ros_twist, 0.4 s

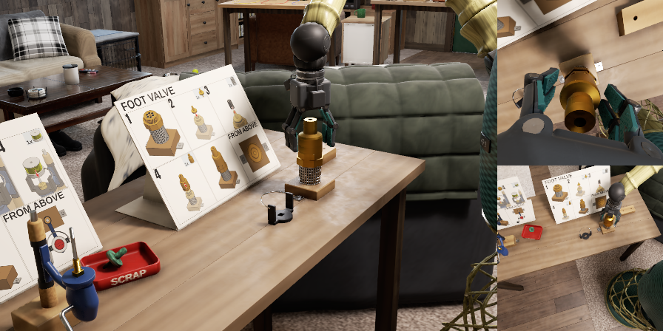R 561 -118 926, 0 1 -100, -93 -37 0, 80. Base. Camera 595 1180 1382, 8 -93 -37, -100 -7 -3

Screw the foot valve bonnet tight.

twist: {linear: {x: 0.002, y: 0.001, z: 0.120}, angular: {x: 0.00, y: 0.00, z: 0.00}}
gripper: {position: 0.080}
cmd_vel: {linear: {x: 0.000, y: 0.000}, angular: {z: 0.000}}
